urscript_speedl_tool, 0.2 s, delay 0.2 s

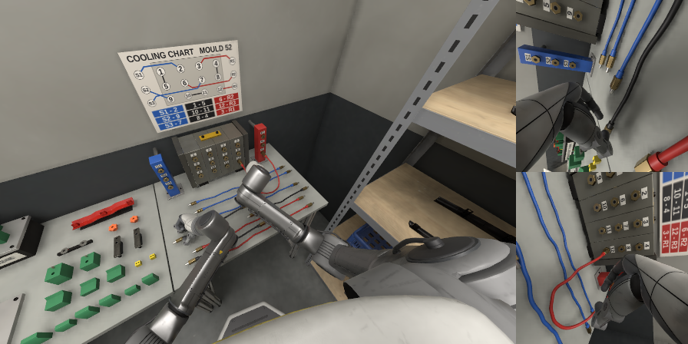R 21 598 540, 50 76 41, -63 0 77, 11, tips 17 31 122, 18 70 124, 7 46 80, -11 44 72. L -307 689 293, -56 76 -33, 52 2 -85, 12, tips 16 -31 122, 18 -70 124, 7 -47 80, -11 -43 71. Base. Camera 712, 0 73 69, 100 0 0

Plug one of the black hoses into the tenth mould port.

speedl(in_tool([0.000, 0.000, 0.000, 0.00, 0.00, 0.00]), a=5) # right
rq_move(229) # right
set_thumb([0.000, 0.000, 0.000]) # right
set_index([0.000, 0.000, 0.000]) # right
set_middle([0.000, 0.000, 0.000]) # right
set_ring([0.000, 0.000, 0.000]) # right
speedl(in_tool([0.013, 0.002, 0.012, 0.00, 0.00, 0.00]), a=5) # left
rq_move(227) # left
set_thumb([0.000, 0.000, 0.000]) # left
set_index([0.000, 0.000, 0.000]) # left
set_middle([0.000, 0.000, 0.000]) # left
set_ring([0.000, 0.000, 0.000]) # left
set_base([0.000, 0.000, 0.00])
